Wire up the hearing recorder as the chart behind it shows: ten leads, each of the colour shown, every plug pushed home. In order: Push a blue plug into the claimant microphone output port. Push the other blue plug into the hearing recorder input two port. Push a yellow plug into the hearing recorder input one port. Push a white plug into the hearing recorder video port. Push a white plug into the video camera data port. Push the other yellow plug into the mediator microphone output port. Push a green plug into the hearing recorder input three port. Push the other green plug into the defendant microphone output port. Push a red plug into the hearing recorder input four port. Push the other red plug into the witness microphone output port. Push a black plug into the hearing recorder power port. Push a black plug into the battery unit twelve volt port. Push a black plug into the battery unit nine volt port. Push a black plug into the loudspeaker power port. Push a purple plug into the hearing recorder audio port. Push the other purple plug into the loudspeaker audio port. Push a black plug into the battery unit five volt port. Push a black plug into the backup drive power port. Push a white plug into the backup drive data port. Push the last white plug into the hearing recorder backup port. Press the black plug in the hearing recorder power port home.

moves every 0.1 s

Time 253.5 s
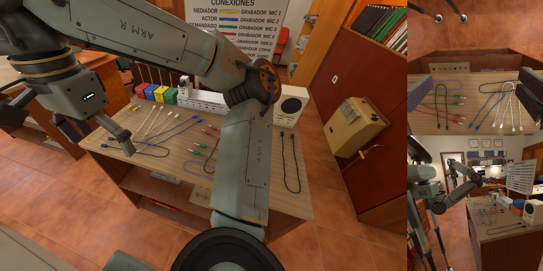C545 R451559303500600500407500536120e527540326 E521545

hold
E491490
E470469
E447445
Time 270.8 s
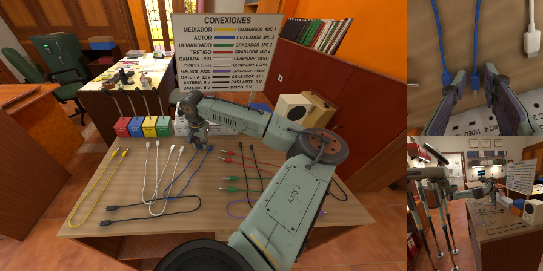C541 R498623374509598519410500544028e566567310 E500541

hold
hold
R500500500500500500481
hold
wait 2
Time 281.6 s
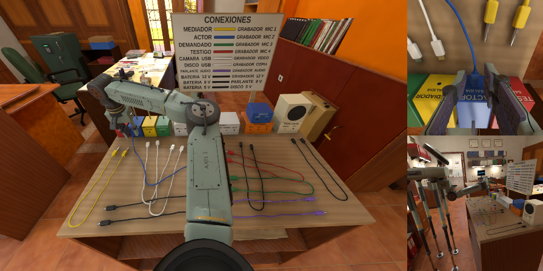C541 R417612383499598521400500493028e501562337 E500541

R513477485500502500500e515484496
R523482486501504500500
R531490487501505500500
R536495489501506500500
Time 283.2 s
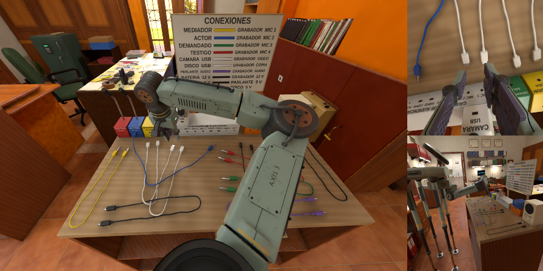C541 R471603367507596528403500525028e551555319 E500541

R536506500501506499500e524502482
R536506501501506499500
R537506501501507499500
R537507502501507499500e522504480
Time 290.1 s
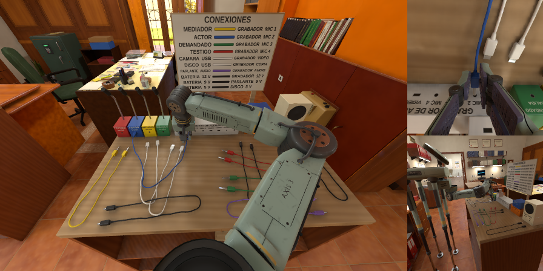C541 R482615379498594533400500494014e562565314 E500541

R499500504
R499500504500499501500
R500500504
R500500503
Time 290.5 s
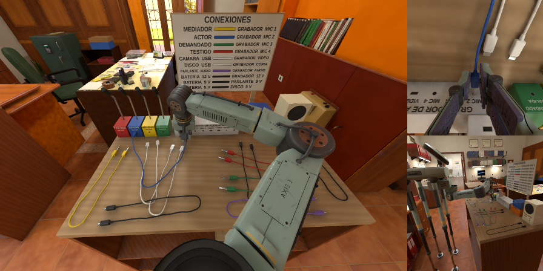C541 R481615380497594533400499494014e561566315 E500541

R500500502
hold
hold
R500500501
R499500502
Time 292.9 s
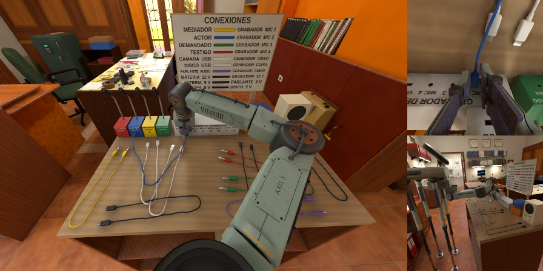C541 R481616387497594533400499494014e558567318 E500541

R500500499
hold
hold
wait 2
R500500499500500500514
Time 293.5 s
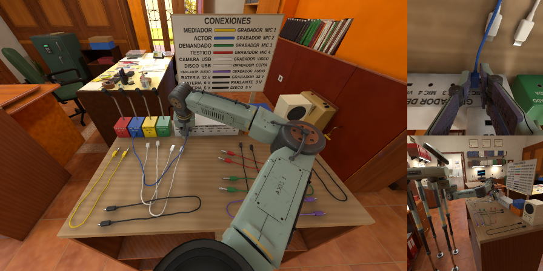C541 R481616387497594533400499494014e559567317 E500541

hold
hold
R500500500
hold
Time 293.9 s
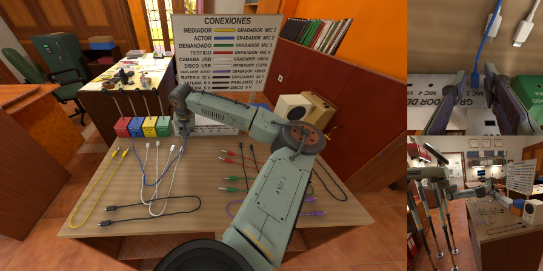C541 R481616387497594533400499494028e559567317 E500541

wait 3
R500498499
R500496498
R500491495
R500486492
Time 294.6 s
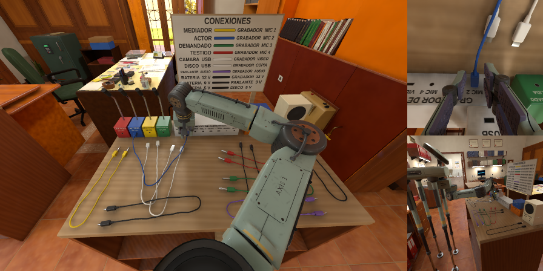C541 R481615386497594533400499494028e559566317 E500541

R498481488
R495478484
R486481482500501500500
R475489482500502500500e486486507
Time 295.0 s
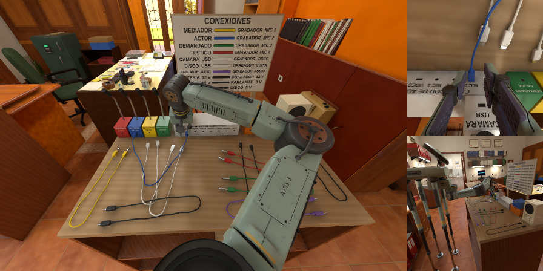C541 R479606380497594534400499494028e559562316 E500541

R467496482500502499500
R464498483500502499500
R463498483500503500500
R463499484500503500500e472490514
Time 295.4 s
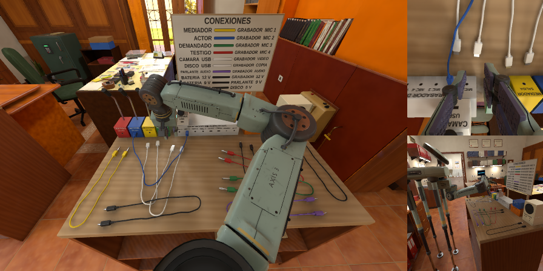C541 R464605372499594534400500498028e550558322 E500541

R463500485500502500500
R464500486500502500500
R464501486500502500500
R464503488500502500500e468494512
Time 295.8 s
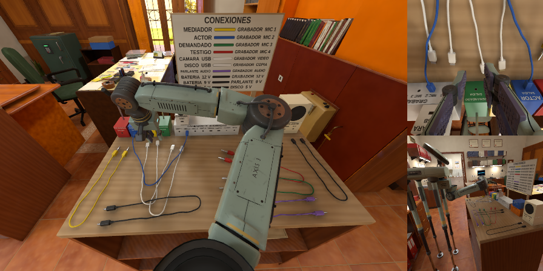C541 R449604366500594534400500501028e537554327 E500541

R462504489500502500500
R461504489500502500500
R462505490500502500500
R462506492e464499508
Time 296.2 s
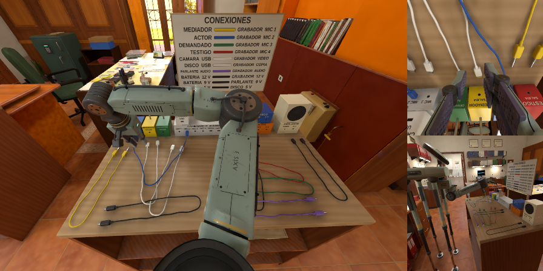C541 R433606362502594534400501504028e522553332 E500541

R463506493500502501500
R464506494
R469505495500501500500
R474505496500501500500
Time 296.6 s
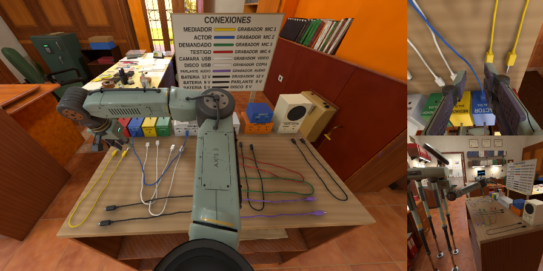C541 R419609359503594534400501507028e507554335 E500541

R481503497e482499501
R488503498
R494501499
R497501499
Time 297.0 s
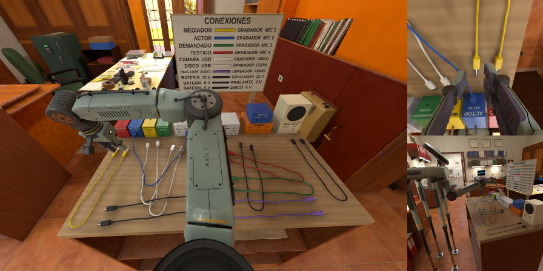C541 R413610358503594534400500507028e501554335 E500541

hold
hold
hold
R500502500
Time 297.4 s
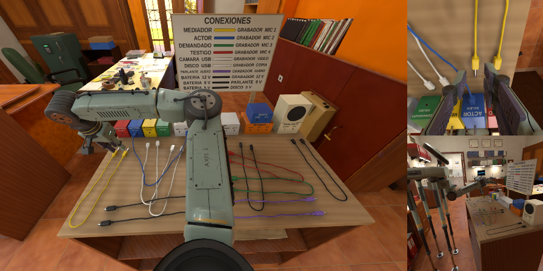C541 R413610358503594534400500507028e501554335 E500541

R500505500
R500509500
R500513500
R500517500501500500500
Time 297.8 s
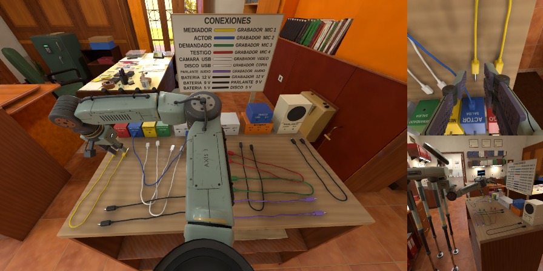C541 R412615358503594534400500507028e501556335 E500541

R499520500
R499519500
R500515500e501505501
R501511500
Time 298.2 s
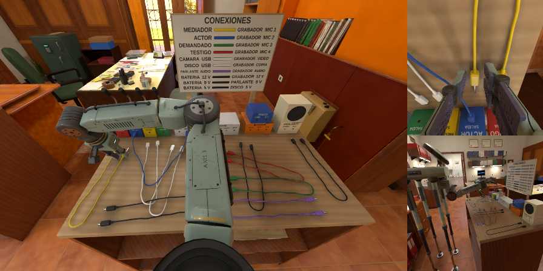C541 R412622358503594535400500507028e501560336 E500541

R501507500
hold
hold
R500502500500500500481
hold
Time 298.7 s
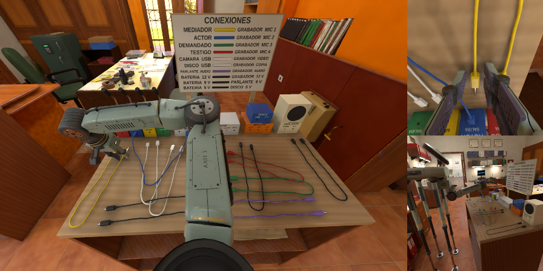C541 R412622358502594535400500507028e501560337 E500541

hold
hold
hold
hold
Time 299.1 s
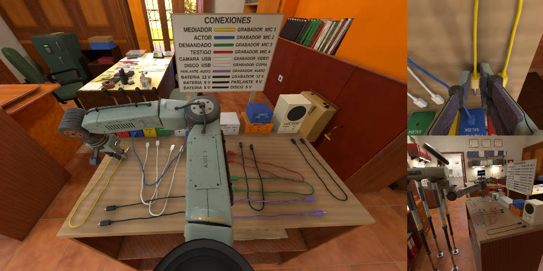C541 R412622358502594535400499507015e501560337 E500541

R501501500500500500495
R501501500500500500504
hold
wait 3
R500498500
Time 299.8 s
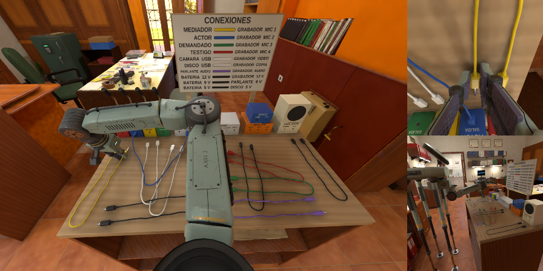C541 R412623358502594535400499507014e502560337 E500541

R500494500
R500485499
R501478498
R502471498e502484496
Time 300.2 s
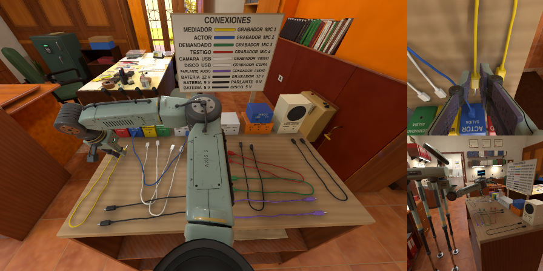C541 R413617357502594535400499507014e502558336 E500541

R505468500
R517470502500499499500
R529479505499498500500
R537487507499497500500e538494494
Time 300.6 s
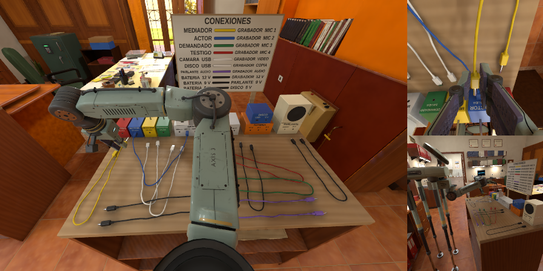C541 R419606358501594535400499506014e509553334 E500541

R540493509500497500500
R540495509500497499500
R541496509500497499500e540501490
R541497508499497500500
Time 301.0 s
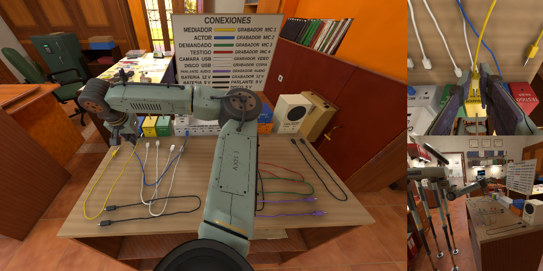C541 R436603362500594535400500501014e526552331 E500541

R541497508500497500500e539502487
R541499509500497500500
R541502509
R539508510499498500500e533509485
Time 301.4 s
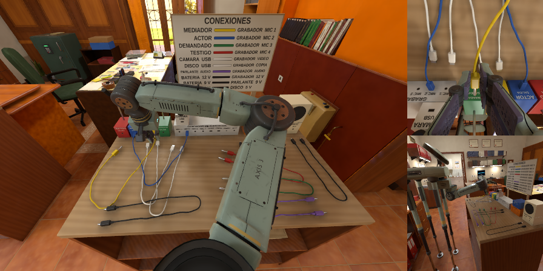C541 R453603365498594535400499497014e542555325 E500541

R536513511
R531517510
R525519508500500499500
R520518509
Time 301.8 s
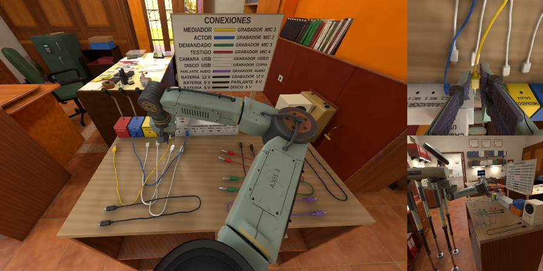C541 R466609369498594534400499495014e553560320 E500541

R517515510
R512513512
R507511513e503504499
R503508512
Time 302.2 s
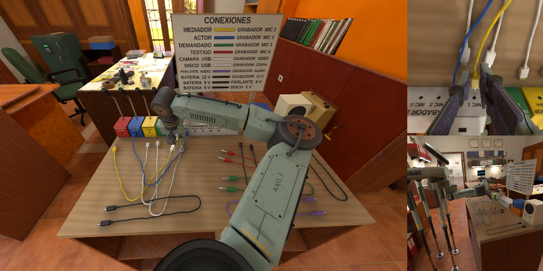C541 R471615374498594534400500496014e556564319 E500541

R501505510
R499502508
R499501505
hold
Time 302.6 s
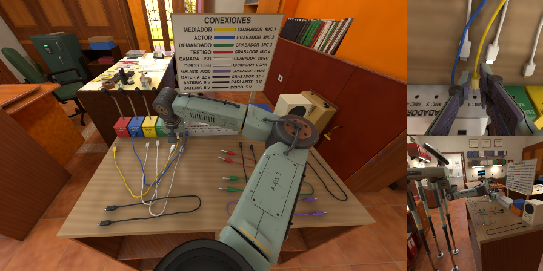C541 R472616378498594534400500495014e555564320 E500541

R500500501
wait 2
R500500501
R500499502
R500499503501500501500
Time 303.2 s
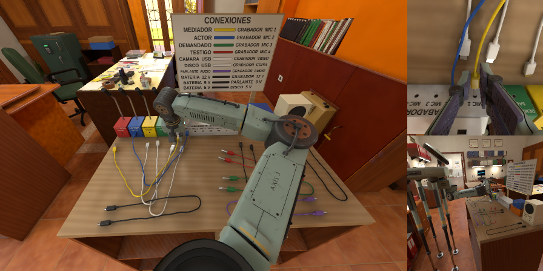C541 R472616378498594534400500496014e555564320 E500541

R500499504
R500500504
R499500505
hold
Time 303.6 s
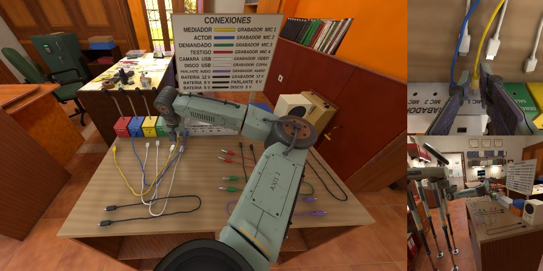C541 R471616380497594534400499495014e555565320 E500541

R500499503
hold
hold
hold
hold
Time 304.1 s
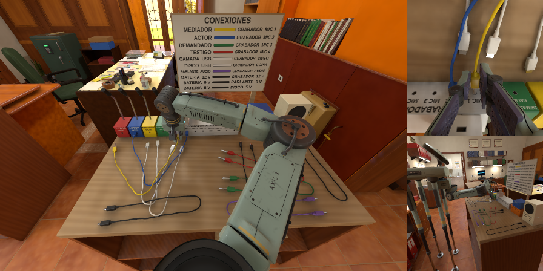C541 R471616381497594534400499495014e554565320 E500541

R500499502
R500499503
R500500504
R500500506
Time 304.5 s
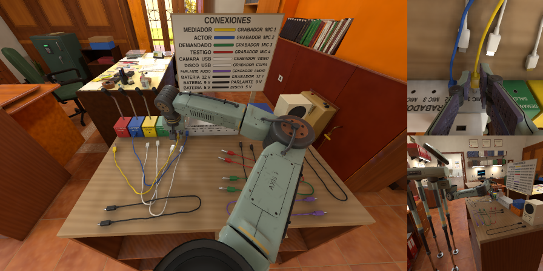C541 R471616382497594534400499495014e554565321 E500541

R500501507
R500501509
R500501510
R500500509
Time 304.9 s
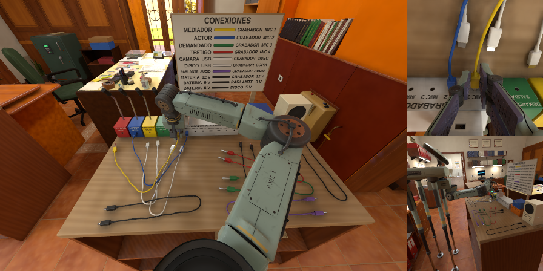C541 R471616384498594534400499495014e553566322 E500541

R500500510
R500500510
R500500510e497497501
R500500509
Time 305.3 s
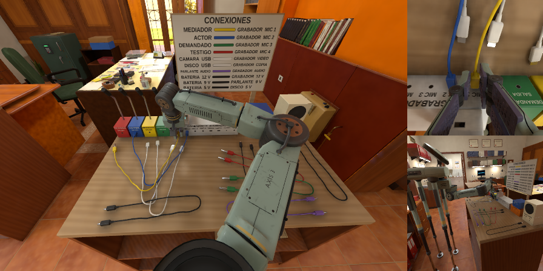C541 R471616386498594534400499495014e552565323 E500541

R500500508
hold
R500500505
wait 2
R500500504
hold
R500500502
R500500501
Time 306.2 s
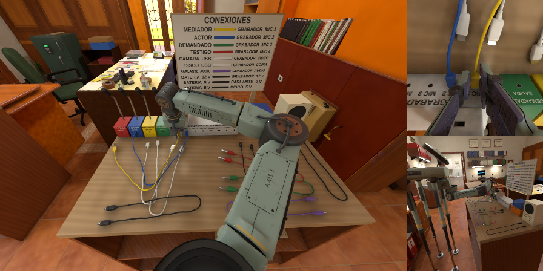C541 R471616387498594534400499495014e551565323 E500541

R500500500
R500500499
hold
R500499499
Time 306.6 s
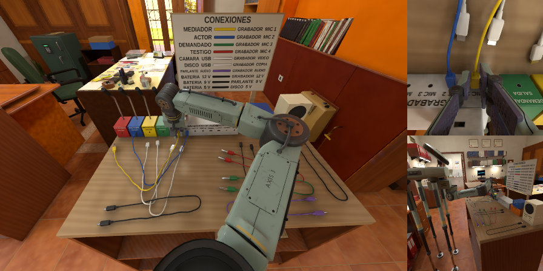C541 R471616387497594535400499495014e552565322 E500541

hold
hold
R500499499500500500514
hold
hold
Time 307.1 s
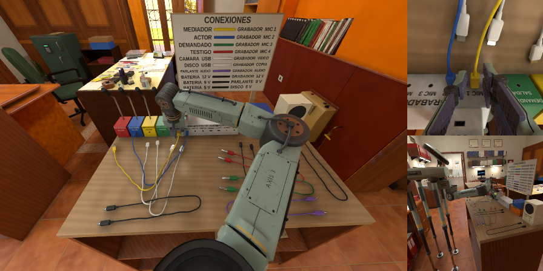C541 R471616386497594535400499495029e552565322 E500541

hold
hold
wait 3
R500499499
R500496498
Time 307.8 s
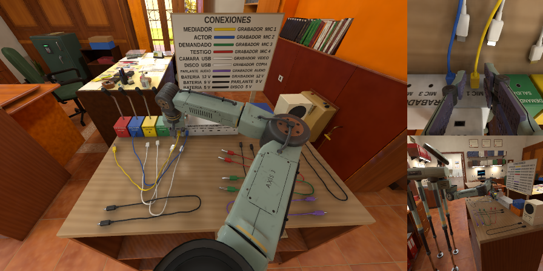C541 R471616386497594535400499495028e552565322 E500541

R500491496
R500486493
R499482489
R497478487499499500500e499486497
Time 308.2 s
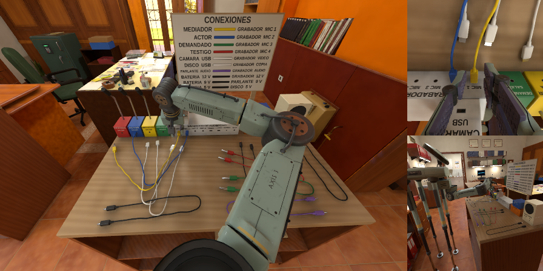C541 R471609383497594535400499495028e553563321 E500541

R490482487497498499500
R479492488495496499500
R471502491494495499500
R468507495493495499500
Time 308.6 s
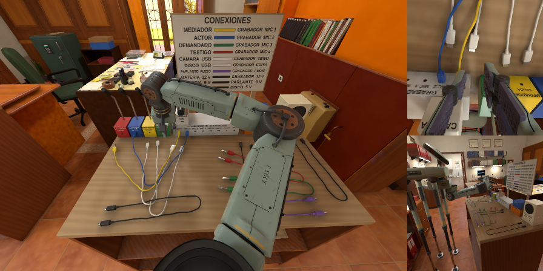C541 R462607378497596528401500490028e547560324 E500541

R469508495493495499500e472501515
R471508495494495499500
R476506495495496499500
R480505496496497499500
